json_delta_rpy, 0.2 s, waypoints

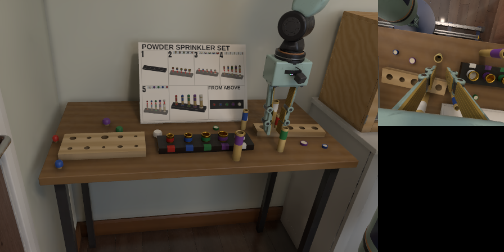R 369 -357 868, -1 0 -100, 100 0 -1, 34. Base. Camera 844 509 1368, -18 -86 -48, -98 17 6

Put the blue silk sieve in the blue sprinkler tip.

{"arm": {"position": {"x": -0.7, "y": 0.1, "z": 0.5}, "rotation": {"roll": -0.1, "pitch": -0.4, "yaw": 0.0}}, "base": {"forward": -46.1, "left": 0.0, "turn_left": 0.0}}
